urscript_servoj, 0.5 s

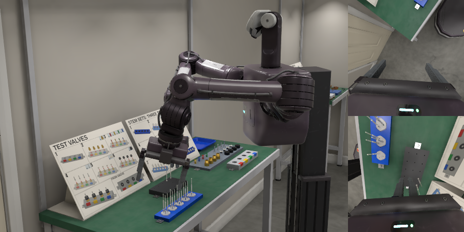R joints 110 40 -123 120 -66 4 -81, 401 -162 914, 0 0 -100, 92 -39 1, 12. L joints 143 70 -138 101 -74 18 -159, 500 384 1060, 23 -14 -96, -96 12 -25, 110. Torso joints 739. Base. Camera 571 1554 1519, -10 -97 -22, -99 10 -2
servoj([1.9265, 0.7060, -2.1412, 2.0883, -1.1503, 0.0655, -1.4221]) # right
rq_move(228) # right
servoj([2.5009, 1.2167, -2.4044, 1.7624, -1.2912, 0.3153, -2.7805]) # left
rq_move(0) # left
set_torso([0.739])
set_base([0.000, 0.000, 0.0000])

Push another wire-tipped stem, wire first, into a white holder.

servoj([1.8877, 0.8111, -2.2180, 1.9607, -1.1073, 0.0418, -1.6525]) # right
servoj([2.5007, 1.2169, -2.4048, 1.7615, -1.2911, 0.3152, -2.7815]) # left
